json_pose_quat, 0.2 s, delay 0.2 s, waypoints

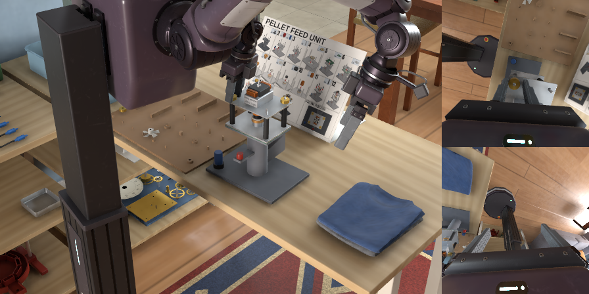R 272 -439 1208, -36 17 -92, -73 -67 16, 110. L 361 87 1022, -9 16 -98, 93 37 -3, 32. Base. Camera -538 -1252 1914, 45 70 -55, 84 -55 -1
{"right": {"position": [0.272, -0.439, 1.208], "rotation": [0.003, -0.890, 0.408, 0.206], "gripper": 0.110}, "left": {"position": [0.361, 0.087, 1.022], "rotation": [0.084, -0.561, -0.823, -0.039], "gripper": 0.032}, "base": [0.000, 0.000, 0.000]}

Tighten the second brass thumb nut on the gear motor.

{"right": {"position": [0.271, -0.439, 1.208], "rotation": [0.001, -0.891, 0.405, 0.204]}, "left": {"position": [0.360, 0.087, 1.021], "rotation": [0.060, -0.178, -0.980, -0.073]}, "base": [-0.001, 0.000, 0.000]}
